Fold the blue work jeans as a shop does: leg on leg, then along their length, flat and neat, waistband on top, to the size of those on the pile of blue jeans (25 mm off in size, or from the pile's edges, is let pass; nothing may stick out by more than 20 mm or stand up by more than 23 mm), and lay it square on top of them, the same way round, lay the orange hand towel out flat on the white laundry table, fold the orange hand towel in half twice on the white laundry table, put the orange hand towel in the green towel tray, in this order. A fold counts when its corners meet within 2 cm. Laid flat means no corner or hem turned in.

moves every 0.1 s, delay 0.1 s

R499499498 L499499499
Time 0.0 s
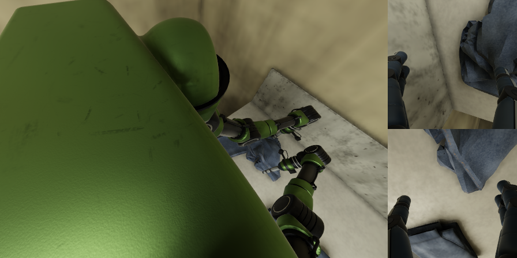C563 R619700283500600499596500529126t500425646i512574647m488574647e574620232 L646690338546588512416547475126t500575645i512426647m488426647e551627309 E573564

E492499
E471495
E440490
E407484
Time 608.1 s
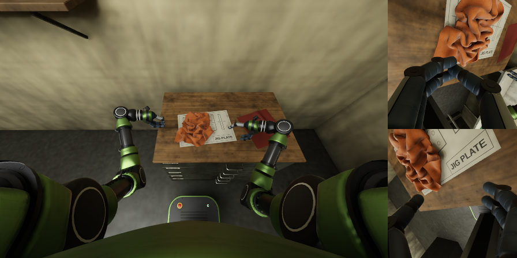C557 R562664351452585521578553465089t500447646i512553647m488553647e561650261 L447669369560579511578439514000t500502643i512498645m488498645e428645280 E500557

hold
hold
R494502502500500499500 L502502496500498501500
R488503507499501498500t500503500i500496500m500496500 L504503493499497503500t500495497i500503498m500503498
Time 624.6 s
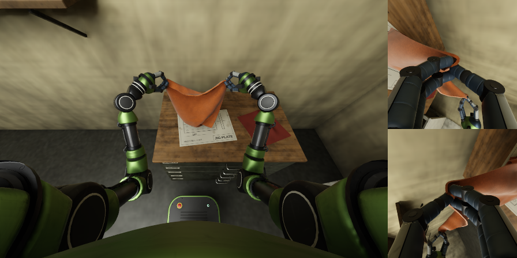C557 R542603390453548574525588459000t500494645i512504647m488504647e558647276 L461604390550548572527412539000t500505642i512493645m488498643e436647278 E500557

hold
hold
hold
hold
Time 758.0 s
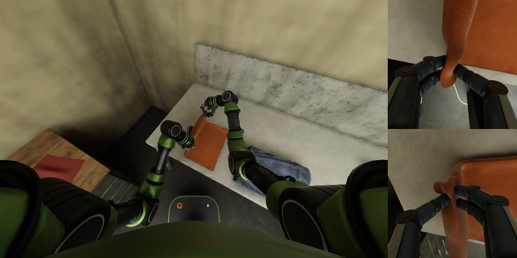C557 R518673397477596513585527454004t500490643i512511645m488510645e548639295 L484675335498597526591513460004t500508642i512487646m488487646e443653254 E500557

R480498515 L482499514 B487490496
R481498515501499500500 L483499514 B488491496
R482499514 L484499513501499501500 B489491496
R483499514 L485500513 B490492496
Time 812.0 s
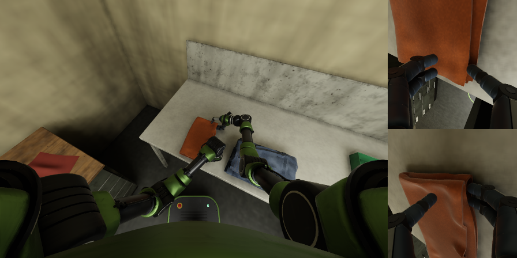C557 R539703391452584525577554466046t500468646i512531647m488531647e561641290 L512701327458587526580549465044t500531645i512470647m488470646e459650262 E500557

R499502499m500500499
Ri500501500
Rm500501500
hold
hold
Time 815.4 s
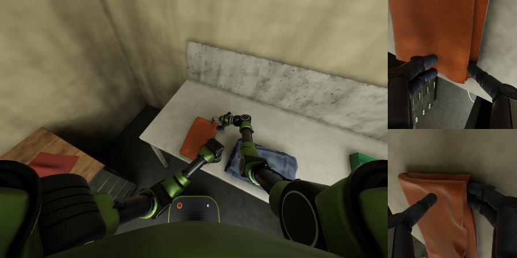C557 R539703392452584525577554466047t500468646i512531647m488531647e561640291 L511703325458587526580549465044t500531646i512470647m488470646e457651260 E500557

hold
Lt500500499
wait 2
Ri500504501 L501498498
L502496498
L505493498
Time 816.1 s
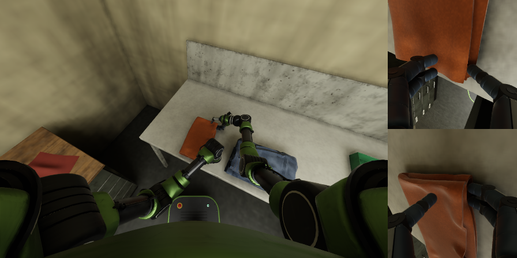C557 R539703392452584525577554466047t500468646i512531647m488531647e561640291 L511703325458587526580549465044t500531645i512470647m488470646e457651260 E500557

R500501498 L507491498
L510489497501500500500
L512488496
L513487494501500499500
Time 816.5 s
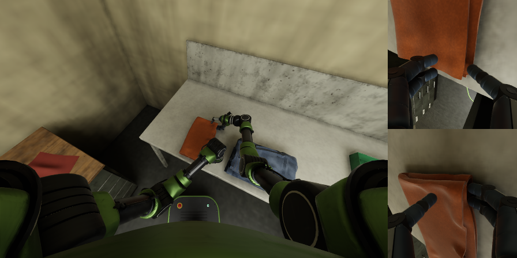C557 R539703392452584525577554466047t500468646i512531647m488531647e561641290 L513700324458587526580549465044t500531645i512470647m488470646e458650260 E500557

L513486493500500498500
L514486493500500497500
L514487494500500497500
L513488494500500497500
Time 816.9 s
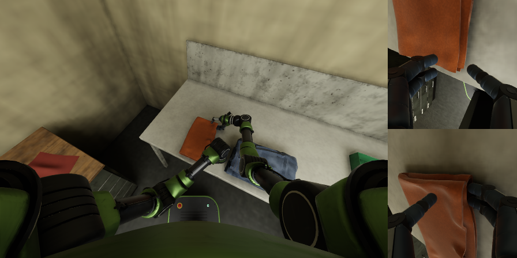C557 R539703392452584525577554466047t500468646i512531647m488531647e561641290 L518695322460588527581548466044t500531645i512470647m488470646e460650261 E500557

L512490495500500497500
Ri500503500 L509492495
L506494497
L503496498500500499500
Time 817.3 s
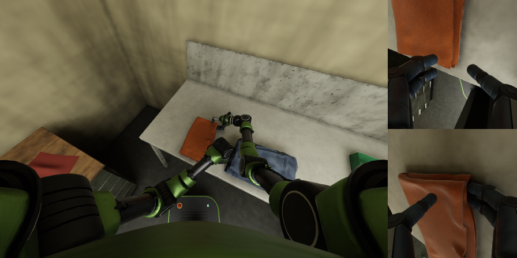C557 R539703392452584525577554466047t500468646i512531647m488531647e561641290 L522692321462589527582545466044t500531645i512470647m488470646e462650261 E500557

R499501499
hold
hold
L498501500
L496502500
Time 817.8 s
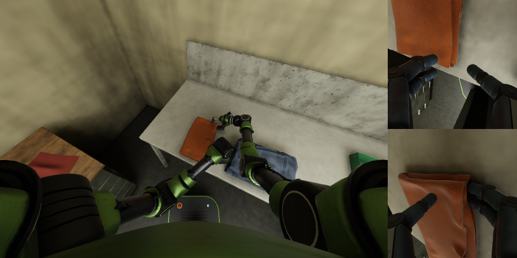C557 R539703392452584525577554466047t500468646i512531646m488531647e561640290 L523692321463589527583545466044t500531645i512470647m488470646e462649261 E500557

L495503501500500501500
Ri500502501 L493503502
Rm500504500 L492504504
L491506505500500502500
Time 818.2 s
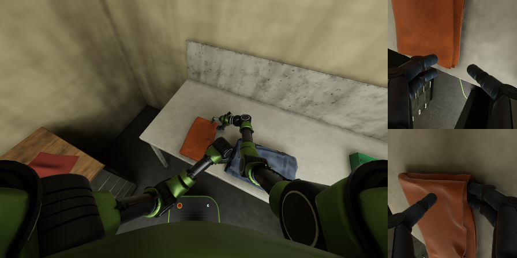C557 R539703392452584525577554466047t500468646i512531647m488531647e561640291 L521693321462589527582545466044t500531645i512470647m488470646e462650261 E500557

L490507505
L490507505500500502500
Rm500504501 L490507505
L490506505500500502500
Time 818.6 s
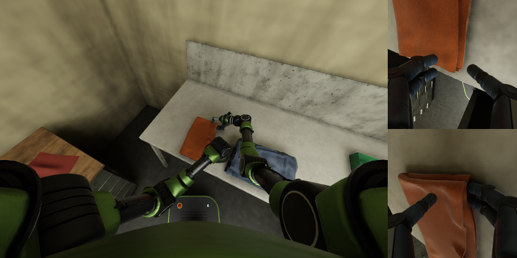C557 R539703392452584525577554466047t500468646i512531647m488532646e561640290 L518695323460588526581547465044t500531645i512470647m488470646e461650261 E500557

L489506505
L489506505500500502500
L490507505
Rm500503501 L491508505
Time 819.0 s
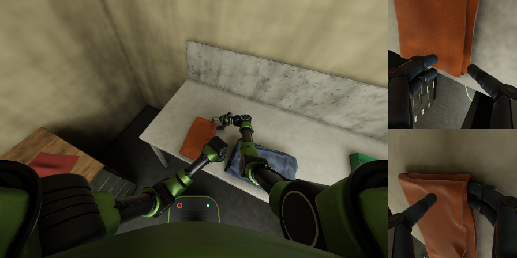C557 R539703392452584525577554466047t500468646i512531647m488532646e561640290 L515697325459587526580548465044t500531645i512470647m488470646e460650262 E500557

L492509504500500501500
Ri500502500 L494510503
L495510502
L497509501
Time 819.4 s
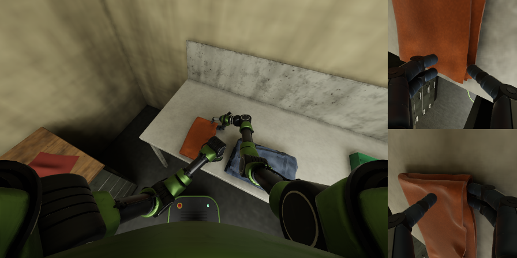C557 R539703392452584525577554466047t500468646i512531647m488531647e561640290 L513700327458587526580549465044t500531645i512470647m488470646e459650262 E500557

L497507500
L498505500
L498503500
hold
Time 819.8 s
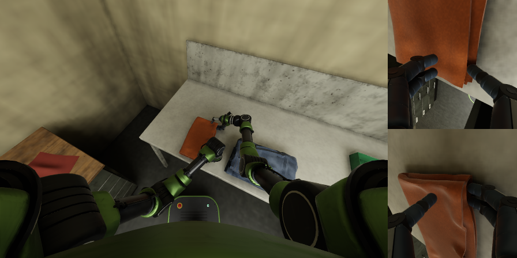C557 R539703392452584525577554466047t500468646i512531647m488531647e561640290 L512703327458587526580549465044t500531645i512470647m488470646e459650262 E500557

Rm500503501 Lt500500501
hold
hold
L499500499
L499501499
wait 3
Lt500501500
hold
L499501500
L499501499
L498501498
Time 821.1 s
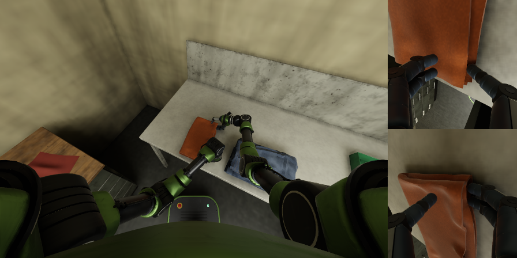C557 R539703392452584525577554466047t500468646i512531647m488531647e561640291 L512703327458587526580549465043t500531646i512470647m488470646e458650261 E500557

L497500497t500501500
L497500496
L496500496t500502500
L496501495
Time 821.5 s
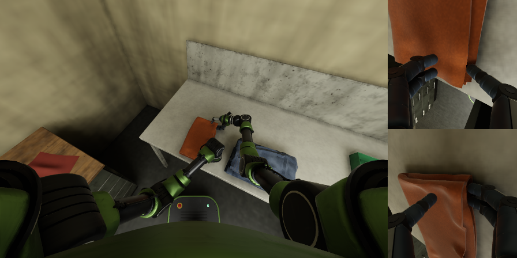C557 R539703392452584525577554466047t500468646i512531646m488531647e561640290 L511703326458587526580549465043t500530645i512470647m488470646e458650261 E500557

Ri500502501 L496501495
Rm500503501 L497500495
hold
L498500498
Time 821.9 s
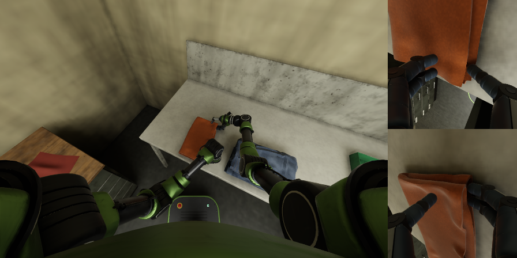C557 R539703392452584525577554466047t500468646i512531647m488531647e561640291 L511704325458587526580549466044t500531645i512470647m488470646e457651260 E500557

Lt500501500
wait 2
L500498498
Rm500503500 L501497498
L503494498
